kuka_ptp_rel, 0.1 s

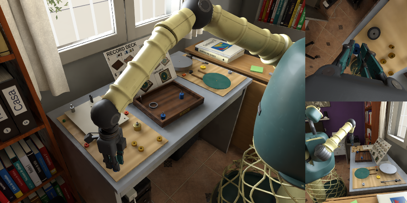R joints 120 -18 55 73 -45 -63 70, 676 369 86, 0 0 -100, 1 -100 0, 19. Torso joints 480. Base. Camera 383 780 734, 26 -75 -61, -95 -33 -1

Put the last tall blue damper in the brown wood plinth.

PTP_REL {A1 0.08, A2 0.03, A3 0.03, A4 0.04, A5 0.04, A6 -0.02, A7 0.00}
GRIP(0.5)
